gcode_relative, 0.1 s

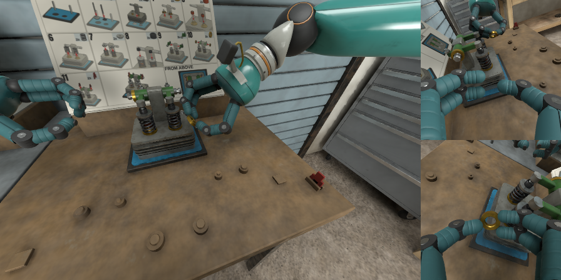R 430 -60 99, -1 80 -60, 88 30 37, 17, tips 0 -19 129, 12 17 131, -12 14 130. L 464 131 124, -7 -93 -36, -93 19 -31, 15, tips 0 17 129, 12 -15 130, -12 -15 130. Base. Head -17 40. Camera 189 -25 251, 73 -23 -64, -29 -96 0

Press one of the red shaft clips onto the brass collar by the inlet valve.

T1 G91 G1 X12.0 Y-6.1 Z5.1 A5.5 B3.8 C-1.7 S2.0
T2 G91 G1 X-15.7 Y12.6 Z-2.3 A5.6 B-5.2 C-3.2 S14.9
T2 M100 (thumb) 0.0 1.4 1.5
T2 M100 (index) 0.0 -2.5 1.6
T2 M100 (middle) 0.0 -1.8 0.8
